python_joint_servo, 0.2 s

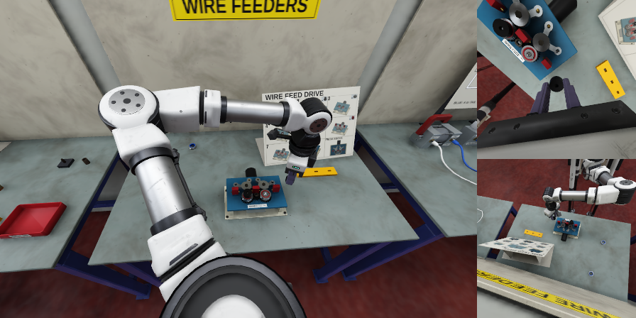R joints -34 110 87 123 72 82 -153, 586 -194 148, 0 0 -100, 90 -43 0, 26. Torso joints 608. Base. Head -4 47. Camera 250 -5 600, 68 -5 -73, -7 -100 0
arm.servo_j([-0.598, 1.919, 1.521, 2.146, 1.253, 1.427, -2.663])
arm.gripper.move(0.026)
torso.move(0.608)
base.move(0.000, 0.000, 0.000)
head.move(-0.068, 0.814)

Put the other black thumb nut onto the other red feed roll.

arm.servo_j([-0.763, 1.927, 1.494, 2.256, 1.248, 1.409, -2.769])
arm.gripper.move(0.000)
